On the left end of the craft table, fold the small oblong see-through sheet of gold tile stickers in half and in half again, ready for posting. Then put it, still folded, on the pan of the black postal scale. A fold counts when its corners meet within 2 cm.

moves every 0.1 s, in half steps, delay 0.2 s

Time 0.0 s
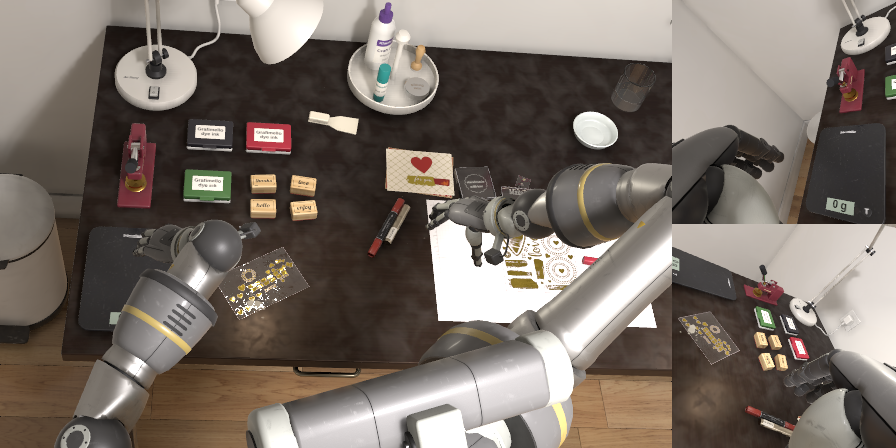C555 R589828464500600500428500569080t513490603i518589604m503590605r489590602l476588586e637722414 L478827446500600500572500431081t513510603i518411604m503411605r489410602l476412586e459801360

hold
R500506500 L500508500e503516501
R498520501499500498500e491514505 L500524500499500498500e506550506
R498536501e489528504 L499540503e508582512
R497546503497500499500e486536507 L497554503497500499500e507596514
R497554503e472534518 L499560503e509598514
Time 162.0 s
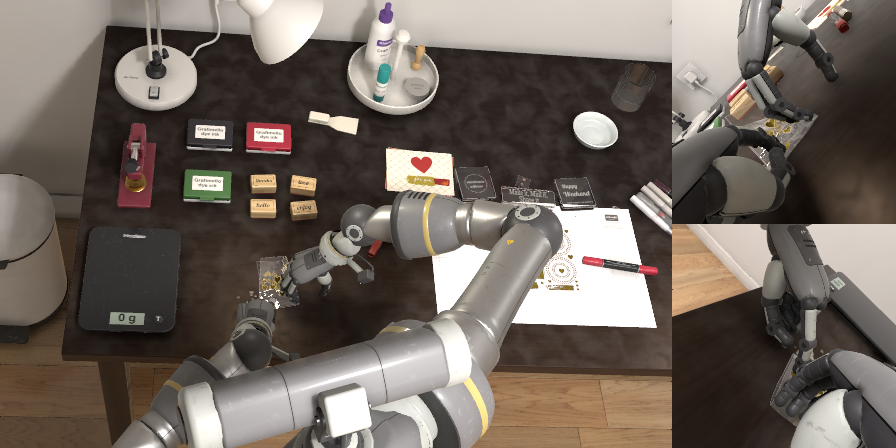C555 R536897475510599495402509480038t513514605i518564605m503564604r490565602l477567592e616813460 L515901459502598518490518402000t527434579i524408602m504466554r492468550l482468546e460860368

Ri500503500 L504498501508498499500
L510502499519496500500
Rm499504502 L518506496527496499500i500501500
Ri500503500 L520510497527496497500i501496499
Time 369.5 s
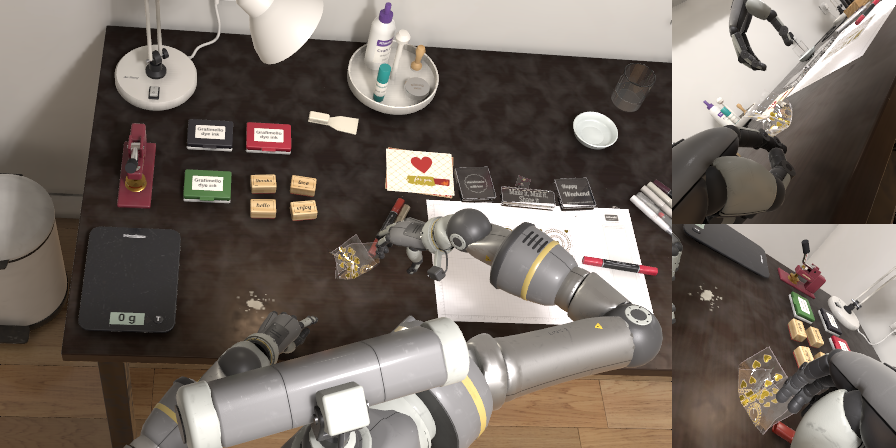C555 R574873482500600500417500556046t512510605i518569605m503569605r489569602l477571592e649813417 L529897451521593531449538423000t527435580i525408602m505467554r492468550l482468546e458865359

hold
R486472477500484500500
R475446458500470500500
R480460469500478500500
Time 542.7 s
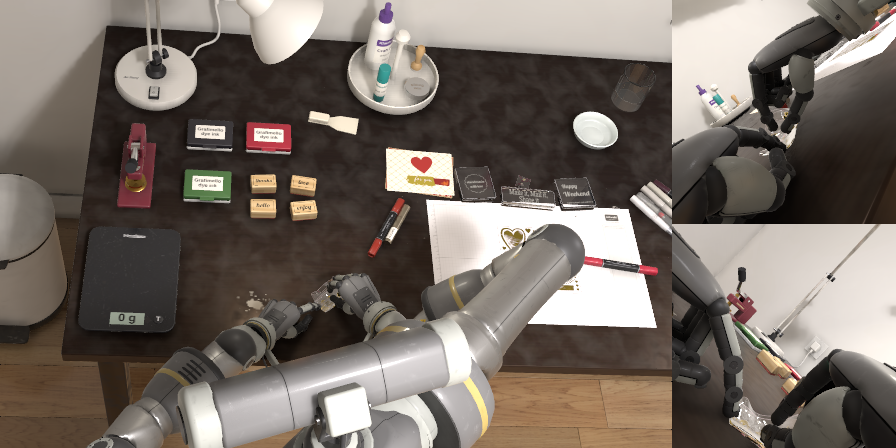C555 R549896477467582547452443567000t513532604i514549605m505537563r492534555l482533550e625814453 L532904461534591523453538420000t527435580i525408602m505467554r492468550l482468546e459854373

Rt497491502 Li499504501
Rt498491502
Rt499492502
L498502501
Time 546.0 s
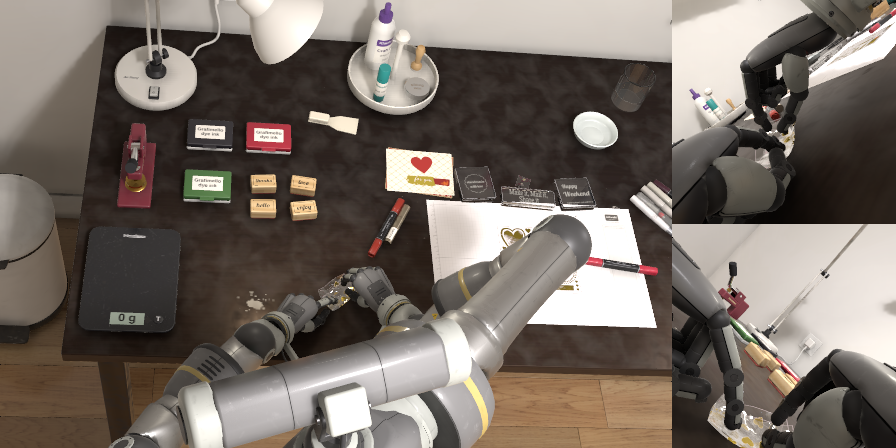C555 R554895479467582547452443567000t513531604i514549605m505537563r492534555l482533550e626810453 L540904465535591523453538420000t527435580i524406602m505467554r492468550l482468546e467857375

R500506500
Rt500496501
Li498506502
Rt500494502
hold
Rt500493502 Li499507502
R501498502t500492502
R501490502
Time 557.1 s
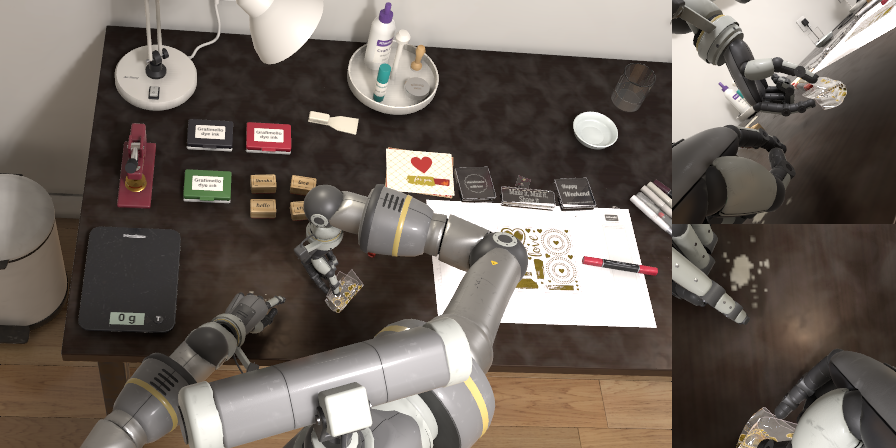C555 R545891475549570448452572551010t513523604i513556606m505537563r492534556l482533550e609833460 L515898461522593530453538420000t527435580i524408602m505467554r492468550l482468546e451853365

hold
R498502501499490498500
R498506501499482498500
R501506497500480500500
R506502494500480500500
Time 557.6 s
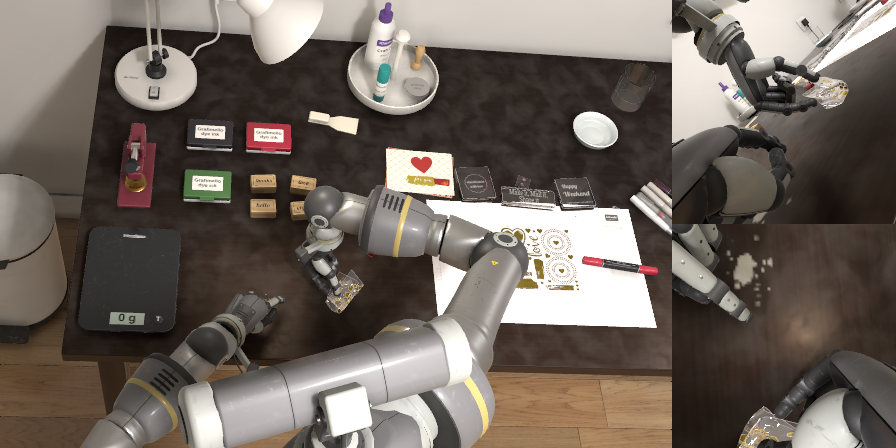C555 R545891475553569451450572547010t513523604i513556606m505537563r492534556l482533550e608834460 L515898461522593530453538420000t527435580i524408602m505467554r492468550l482468546e451853365

R510500492500484500500
R510500492500490500500
R507500495
hold
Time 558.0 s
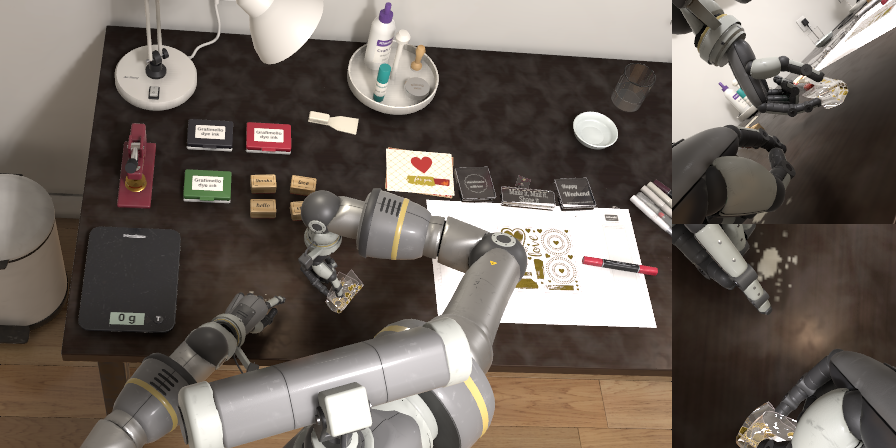C555 R547892474558569457445572541010t513523604i513556606m505537563r492534556l482533550e609833460 L515898461522593531453538420000t527435580i524408602m505467554r492468550l482468546e451853365

R500500500
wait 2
R503500497
R507498495
R509498495
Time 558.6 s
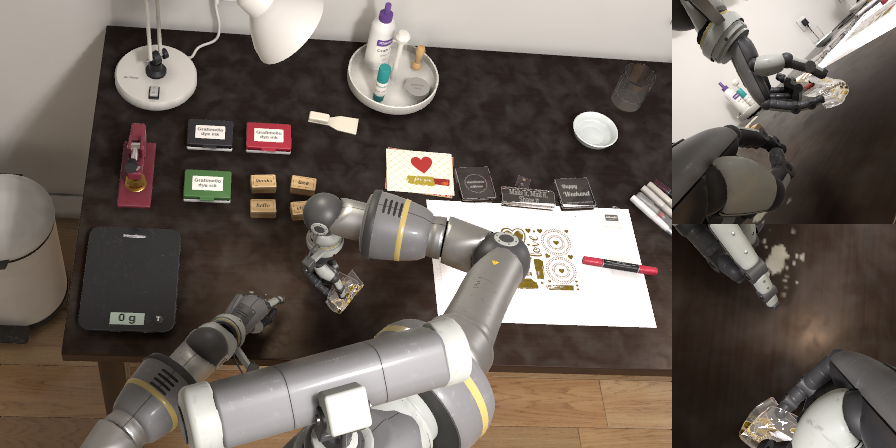C555 R548892473559569458444572541010t513523604i513556606m505537563r492534556l482533550e609832459 L515898461522593530453537420000t527435580i524408602m505467554r492468550l482468546e451853365

R507498495
hold
hold
hold
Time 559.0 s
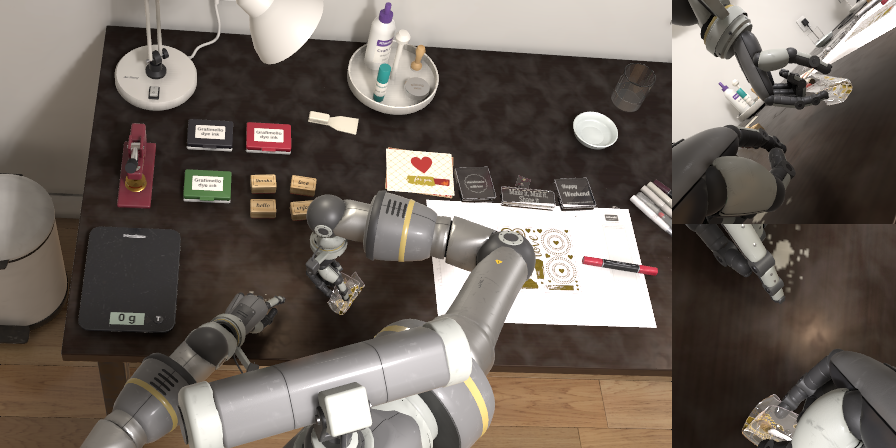C555 R549891473559569458444572541010t513523604i513556606m505537563r492534556l482533550e611831459 L515898461522593530453537420000t527435580i524408602m505467554r492468550l482468546e451853365

R500502500t500501500i500498499
Rt501505499i501493498m500500499r500500499l501500499
R500504500t500501500i500498500m500500499r499500500
R498504501t500503500i500497500m499500500
R498504501t500503501i500498501
R499502503i501496500m500500501
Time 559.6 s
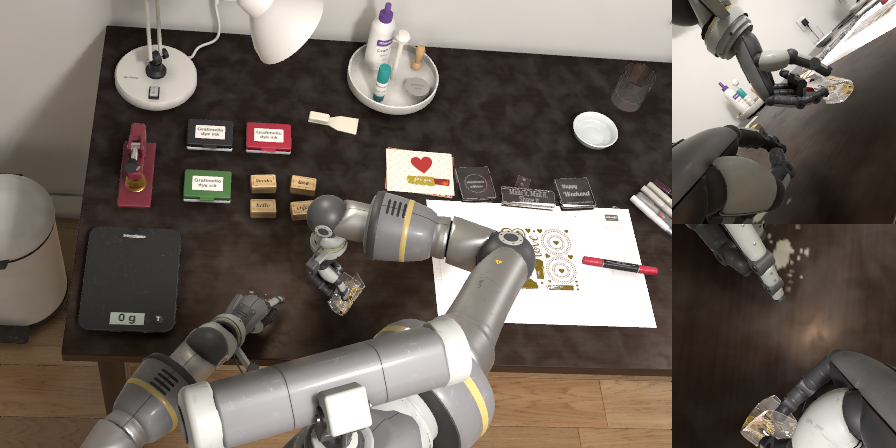C555 R549892473559569458444572541006t513525604i513552605m505537562r491534555l482533550e611831459 L515898461522593530453537420000t527435580i524408602m505467554r492468550l482468546e451853365

R497502503t500504500i501496500r501500500
R496502501t499506500i500495500
R498502501i500496500
Rt500505500i500495500
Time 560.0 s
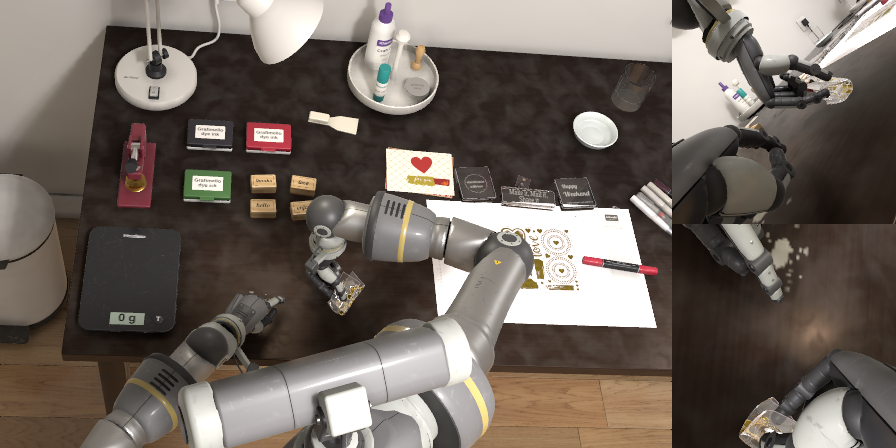C555 R549892473559569458444572541001t513529605i514548605m505537563r492534555l482533550e610832459 L515898461522593530453537420000t527435580i524408602m505467554r492468550l482468546e451853365

R500498500t500506500i501495499
Rt500506500i501494499
R500496500t500508499i501494498e501492504
R500496500i500497499
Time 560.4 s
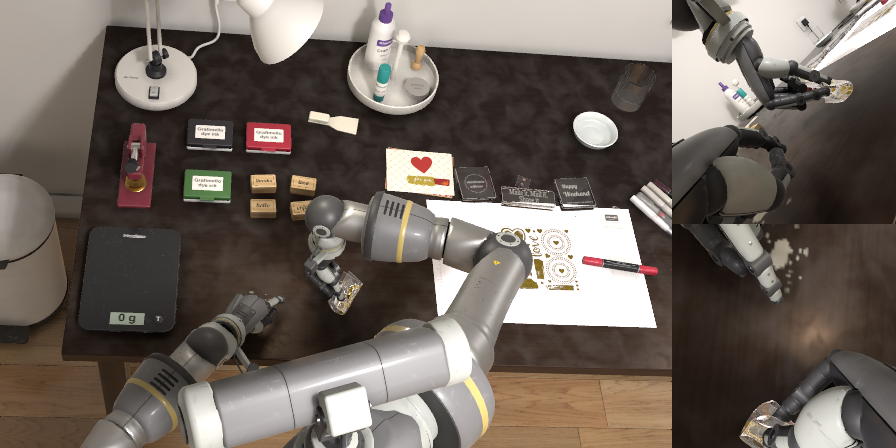C555 R549892473559569458444572541000t512533606i514545606m505537563r492534555l482533550e610832459 L515898461522593530453537420000t527435580i524408602m505467554r492468550l482468546e451853365

Rt501511497i501490497m500500499r500500499
Rt502515495i503485495m500500497r500500497l500500498
Rt502516494i503484494
R500500500t502517494m500500497
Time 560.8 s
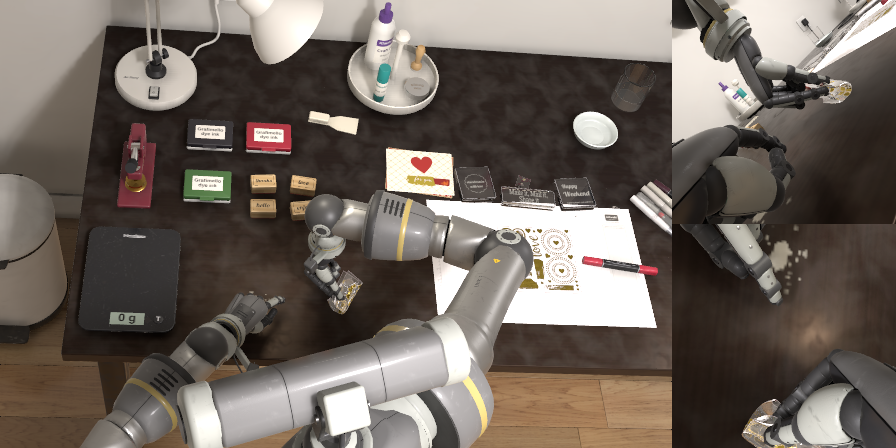C555 R548892473559569458444572541000t512535606i513546606m505537562r492534555l483533549e610831460 L515898461522593531453537420000t527435580i524408602m505467554r492468550l482468546e451854365

Rm500500497r500500498l501500498
Rr500500498
Rm500500497r500500498l501500498
Rr499500498l500500498
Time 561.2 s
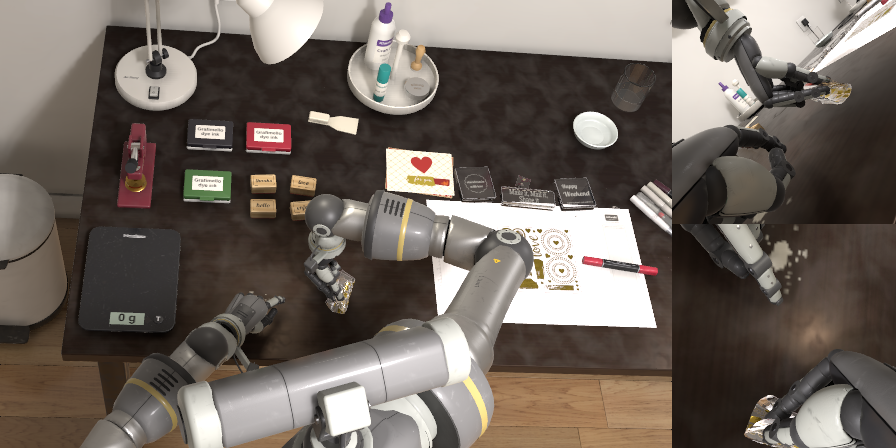C555 R549892473559569458444572541000t513535606i518545606m505537558r492534551l483533547e610831460 L515898461522593530453537420000t527435580i524408602m505467554r492468550l482468546e451854365

Rm500500498r499500498
Rm500500498r500500498l500500498
Rm500500498r500501498l500501499
Rm500500498l500501499
Rt503515495m500501498
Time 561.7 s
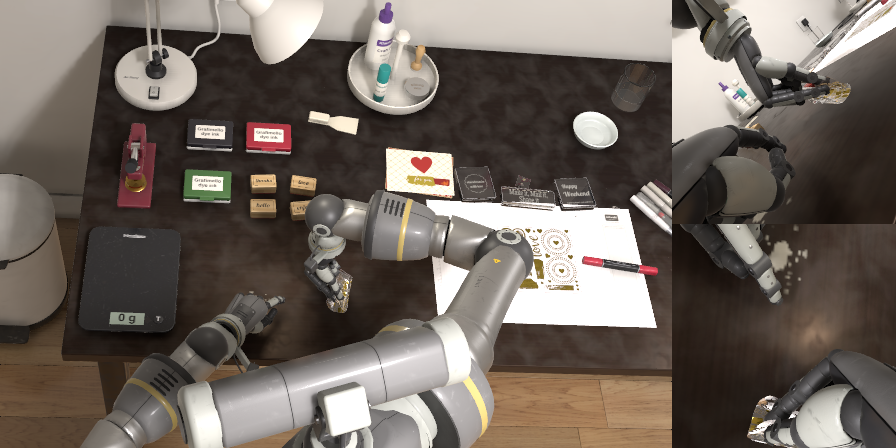C555 R548892473559569458444572541000t511536605i518544606m505537555r492533549l482533544e610831460 L515898461522593530453537420000t527435580i524408602m505467554r492468550l482468546e451854365

Rr500501499l500501499
hold
Rr500501499
R500498500501500502500l500501500
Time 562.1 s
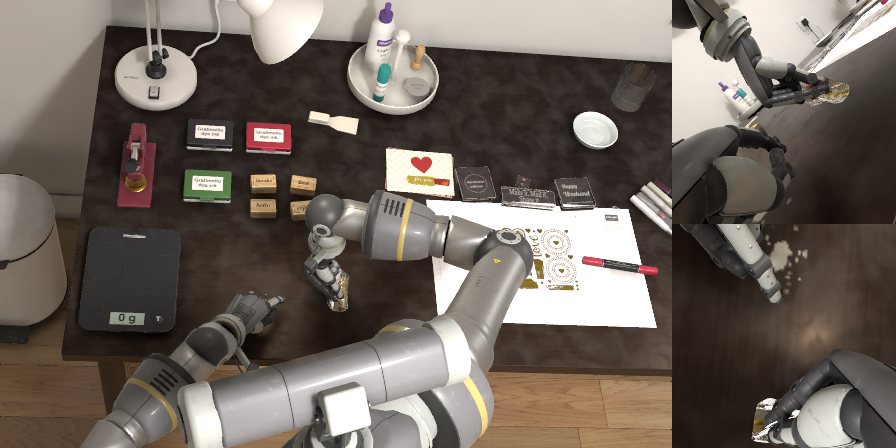C555 R548892473559569458444572541000t509537605i518544606m505538553r492535547l482534543e610831460 L515898461522593530453537420000t527435580i524408602m505467554r492468550l482468546e451854365

R500488500508500512500r499501500
R501478502517500524500
R498474501521502529500
R496474501521502531500
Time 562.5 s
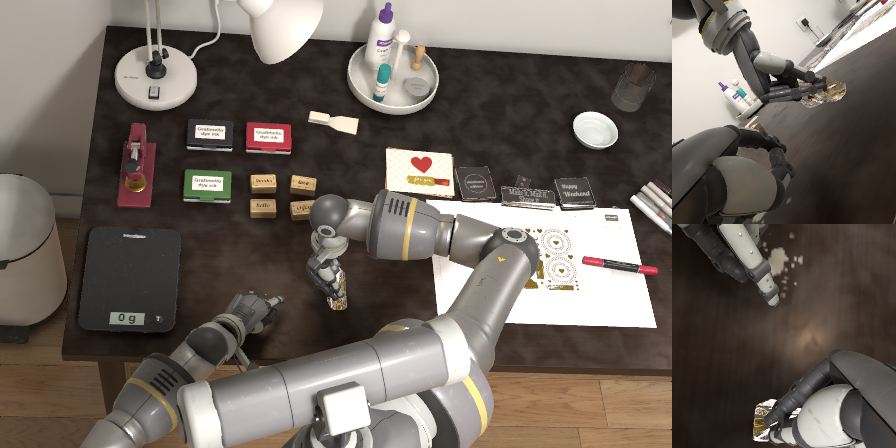C555 R548889474550579464436561547000t509538605i518543606m505538553r491536547l482535543e615826459 L515898461522593531453538420000t527435580i524408602m505467554r492468550l482468546e451854365

R494478502521502531500
R495480504521502531500
R495484504523502530500
R495486504523502530500
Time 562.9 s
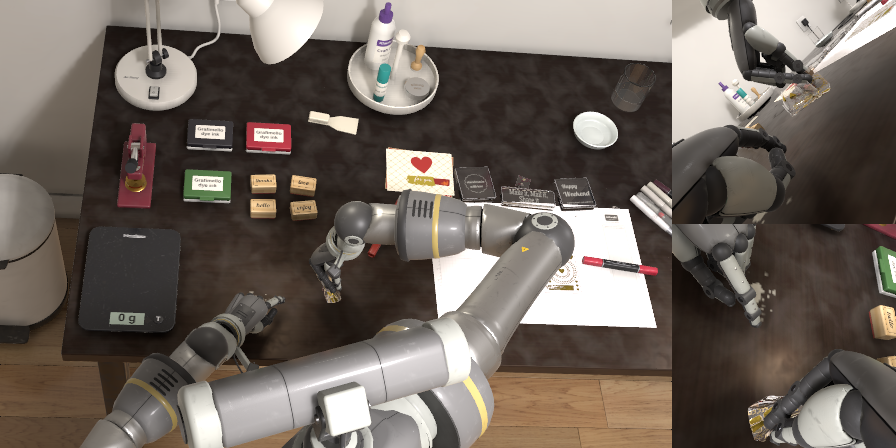C555 R547885474532592476427540555000t508538605i518542606m505538553r491536547l482535543e622809456 L515898461522593530453538420000t527435580i524408602m505467554r492468550l482468546e451854365

R492490503521502531500
R492494503521500531500
R495498504523500530500
R495502504523502530500
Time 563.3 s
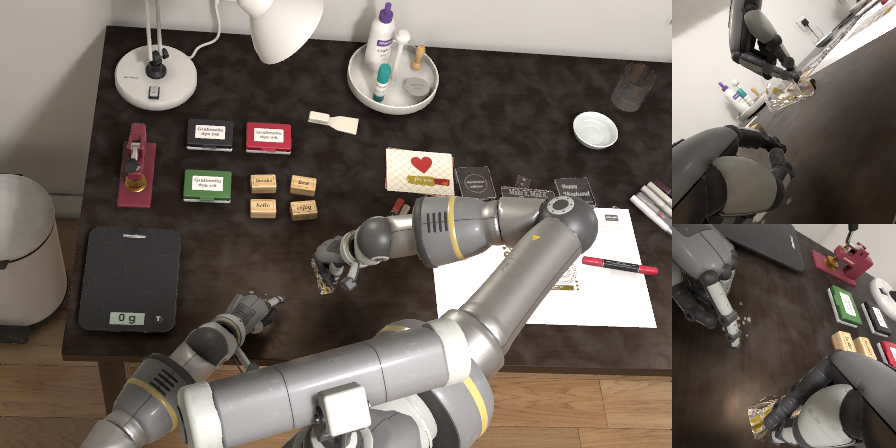C555 R544883476510599493421512561000t508538605i518542605m505538553r491536547l482535543e625795454 L515898461522593530453538420000t527435580i524408602m505467554r492468550l482468546e451854365

R493504505521502531500
R492506507521502529500
R491506505523502528500
R491506505525502529500
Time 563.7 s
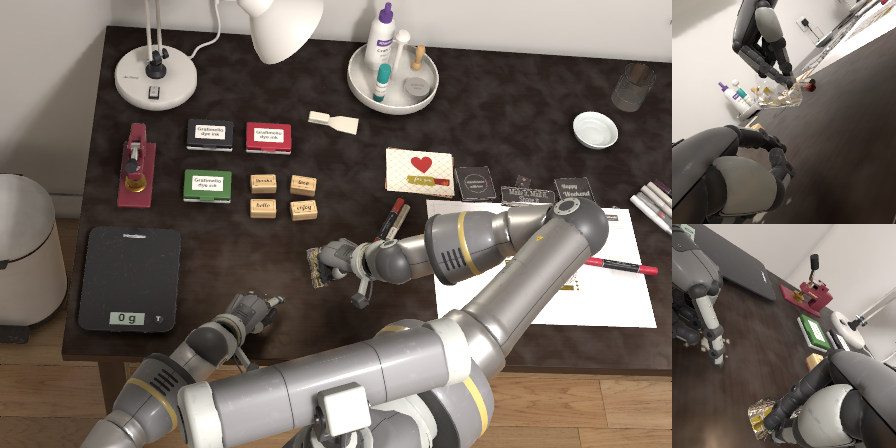C555 R543884477488599510423484561000t508538604i518542605m505538553r491536547l482535543e628796451 L515898461522593530453538420000t527435580i524408602m505467554r492468550l482468546e451854365

R491508505525502529500
R490508508523500530500
R490508508523500530500
R489508506523502530500
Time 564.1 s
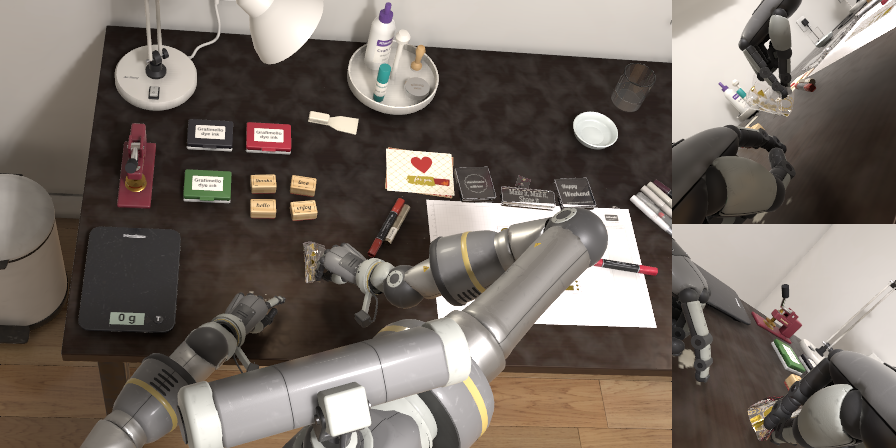C555 R540885480465589530431454556000t508538604i518542605m505538553r491536547l482535543e628802451 L515898461522593530453537420000t527435580i524408602m505467554r492468550l482468546e451854365

R489508506523502530500
R490508508523500528500
R495506504515500518500
R498502501
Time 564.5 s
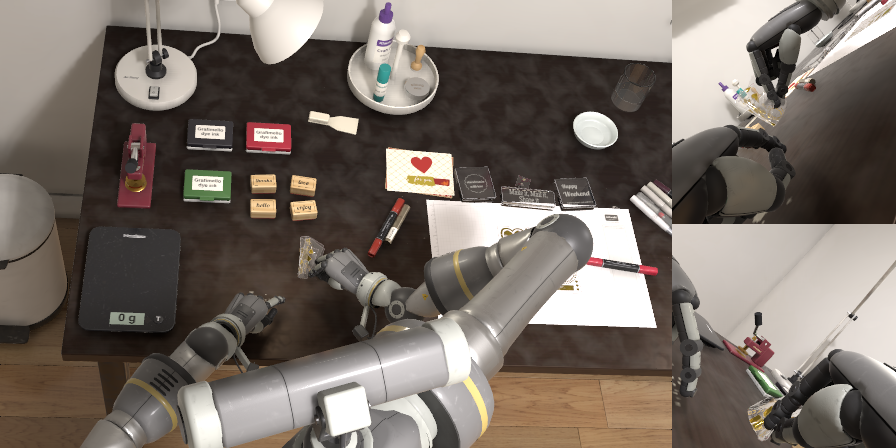C555 R537887481449575542442434548000t508538604i518542605m505538553r491536547l482535543e625811454 L515898461522593530453537420000t527435580i524408602m505467554r492468550l482468546e451854365

hold
hold
R500514500
R500528500
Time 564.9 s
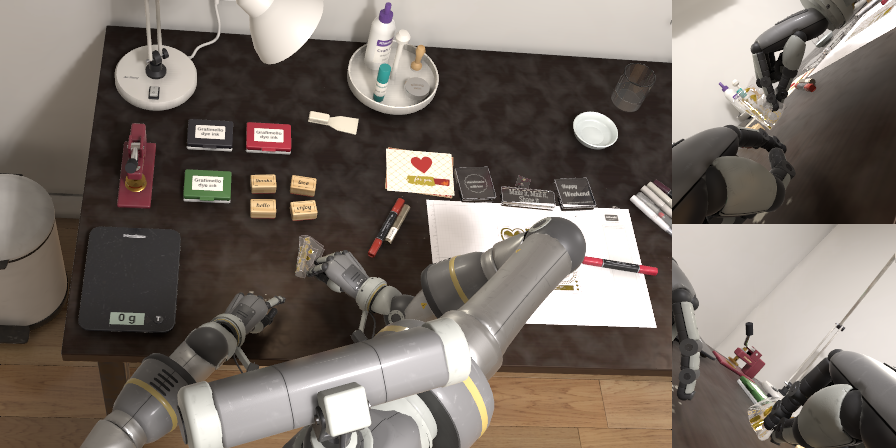C555 R537887481447572544444431546000t508538604i518542605m505538553r491536547l482535543e625812454 L515898461522593531453538420000t527435580i524408602m505467554r492468550l482468546e451854365

R500530500
R500526500
R500522500
R500518500
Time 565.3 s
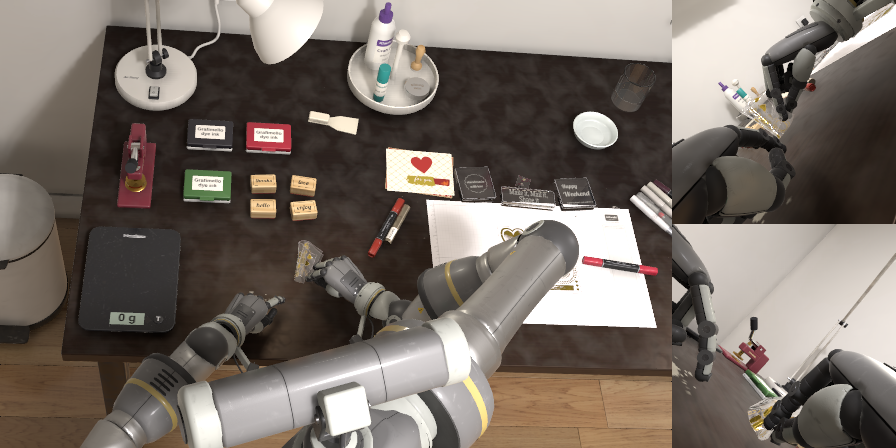C555 R537893481447572544444431546000t508538604i518542605m505538553r491536547l482535543e623816455 L515898461522593530453537420000t527435580i524408602m505467554r492468550l482468546e451854365

R500512500
R500508500
R500504500
hold
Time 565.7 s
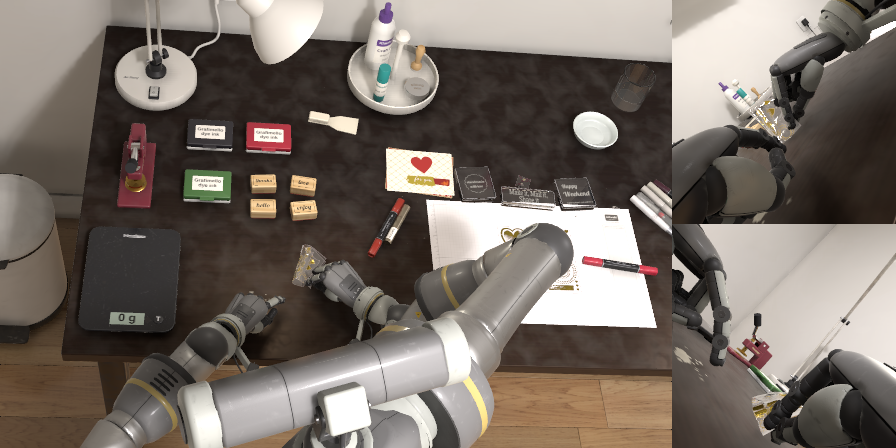C555 R537896481447572544444431546000t508539604i518542605m505538553r491536547l482535543e622819455 L515898461522593531453538420000t527435580i524408602m505467554r492468550l482468546e451854365

hold
R502500499t506512496m500499500
R503500497t505507498i498492497m500500502r500500501l500500501
R505498496499500498500t505498500i497500500m500499504r500499503l501498504
R505498496499500496500m500497507r500499505
R504498499495500491500t507495500i498504500m500499507l500499503
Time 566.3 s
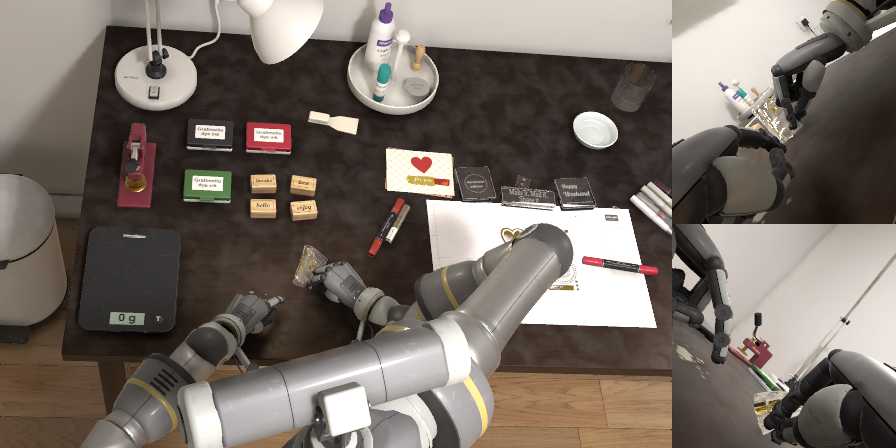C555 R538895481447573544444431546000t506538604i516542605m505538554r491535548l482535544e622818455 L515898461522593530453537420000t527435580i524408602m505467554r492468550l482468546e451854365

R504498499489500487500t509498500i498502500m500500505
R503496497486500484500t509496500i498505500m500501503r500500503l500500501
R503498497484500480500t508500499i499504499r501500504l500500501
R503498497484500480500t506498499i498508498r501500504l500500501
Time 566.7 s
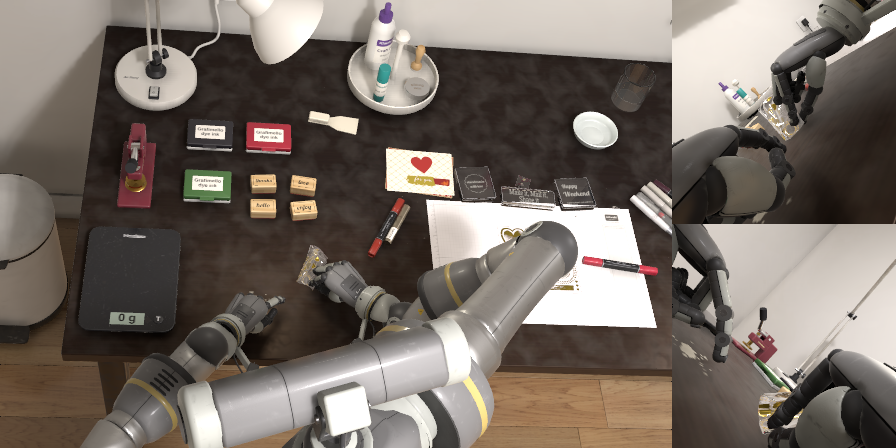C555 R539895480454580539438440551000t511531605i514544606m505537561r491535553l482534547e624814455 L515898461522593531453538420000t527435580i524408602m505467554r492468550l482468546e451854365

R503498497486500484500t503494499i497512497r500499504l500500501
R503498497490500491500t501490499i497517497r500499501l501499502
Rt497493500i497515498r500499499
Rt496497501i499502501r500500498
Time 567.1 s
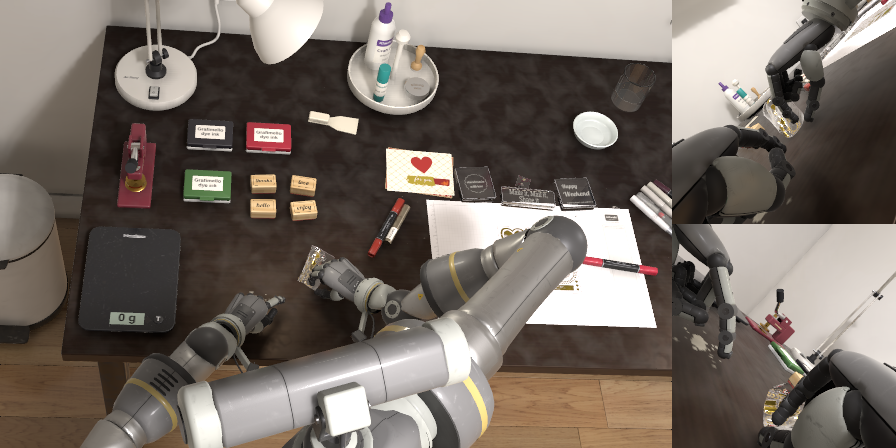C555 R540895479464588531432453556005t517528604i513554604m505537562r492534557l481534549e625810454 L515898461522593531453538420000t527435580i524408602m505467554r492468550l482468546e451854365

Ri500494502
hold
Ri501495501
hold
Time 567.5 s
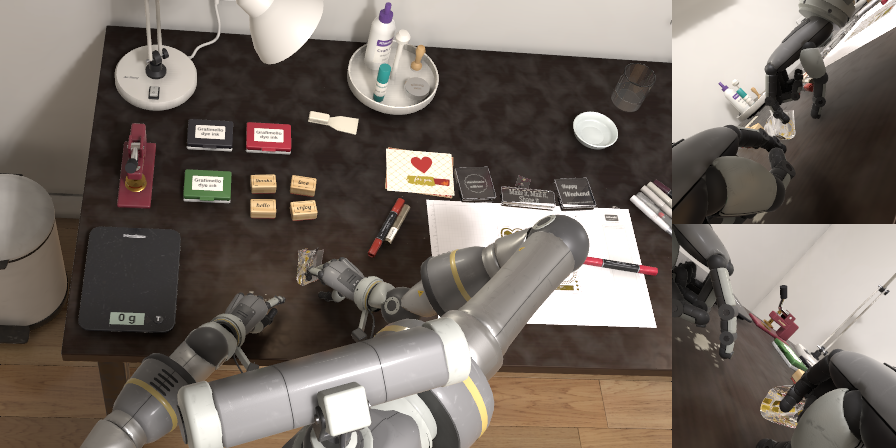C555 R540895479464588530432453556013t513523604i512559605m505537562r492534556l482533550e625810454 L515898461522593530453537420000t527435580i524408602m505467554r492468550l482468546e451854365

hold
hold
R504476505500492500500t500498500i500501500
R508452510500484500500t500495500i500504500
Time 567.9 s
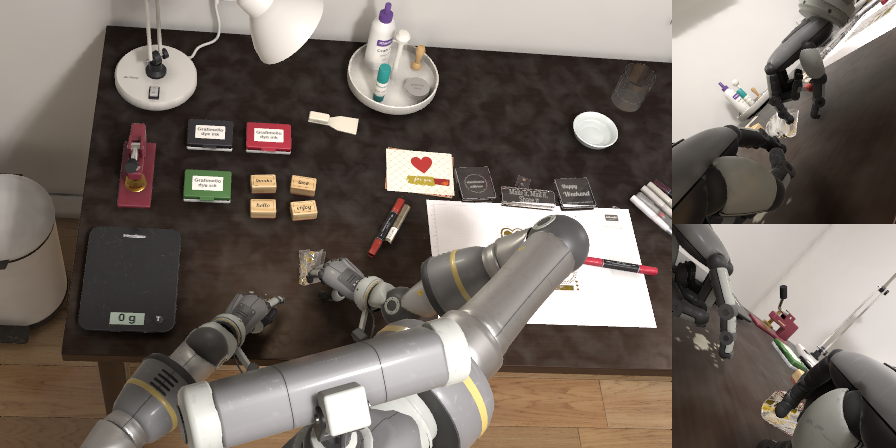C555 R540895479464588530432453556011t513523604i513556605m505537562r492534556l482533550e625810454 L515898461522593530453537420000t527435580i524408602m505467554r492468550l482468546e451854365

R510450518500474500500
R513464525500466500500
R516476528499468498500
R514486521497476497500
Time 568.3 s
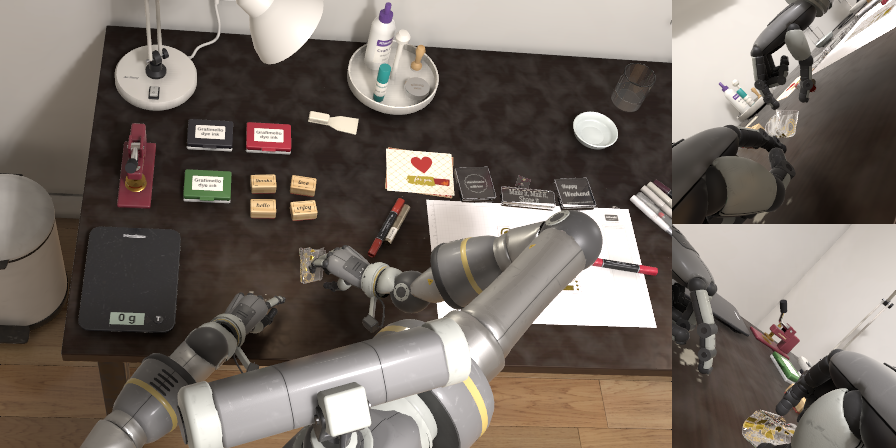C555 R541886482460588525424453545017t513519604i513560605m505537562r492534556l482533550e629800450 L515898461522593531453538420000t527435580i524408602m505467554r492468550l482468546e451854365

R508492510497486499500
hold
R500500500500500500500
hold
